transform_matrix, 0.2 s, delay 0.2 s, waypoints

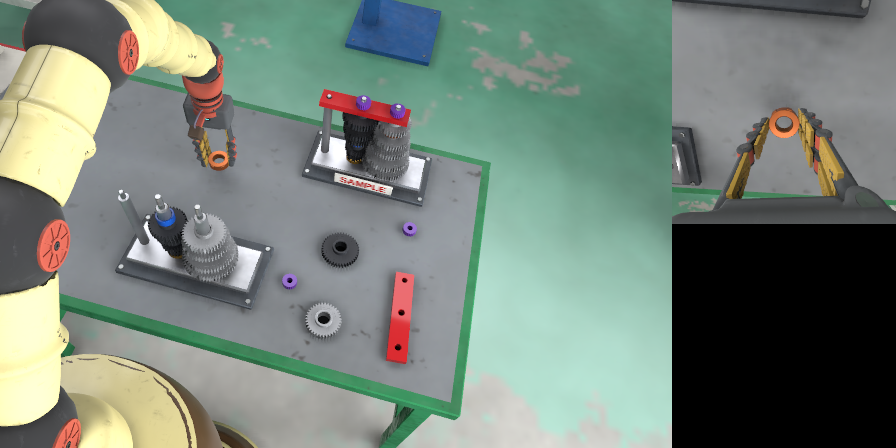R 707 104 60, 0 0 -100, -15 99 0, 47. Base. Camera 31 -310 1007, 53 9 -85, 28 -96 7
matrix: -0.988 -0.155 -0.001 0.707 -0.155 0.988 -0.004 0.104 0.001 -0.004 -1.000 0.060; gripper: 0.047
base: 0.000 0.000 0.000

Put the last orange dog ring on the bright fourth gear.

matrix: -0.987 -0.160 -0.008 0.674 -0.160 0.987 -0.008 0.092 0.009 -0.007 -1.000 0.099; gripper: 0.038
base: 0.000 0.001 0.000
